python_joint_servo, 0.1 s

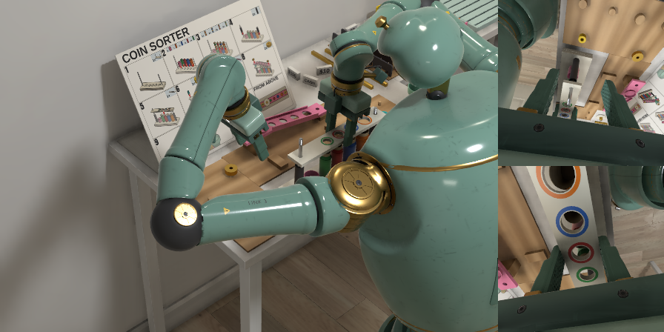R joints 114 15 -82 121 -116 111 160, 370 3 124, 1 7 -100, -100 -1 -1, 43. L joints 131 75 -82 129 164 -113 9, 373 249 218, 0 -34 -94, 100 0 0, 55. Torso joints 184. Base. Camera -605 1068 1241, 59 -49 -64, -64 -77 0
right.servo_j([1.989, 0.260, -1.423, 2.107, -2.022, 1.944, 2.798])
right.gripper.move(0.043)
left.servo_j([2.285, 1.310, -1.430, 2.255, 2.860, -1.975, 0.150])
left.gripper.move(0.055)
torso.move(0.184)
base.move(0.000, 0.000, 0.000)

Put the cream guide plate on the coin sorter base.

right.servo_j([1.980, 0.262, -1.430, 2.113, -2.030, 1.938, 2.804])
right.gripper.move(0.033)
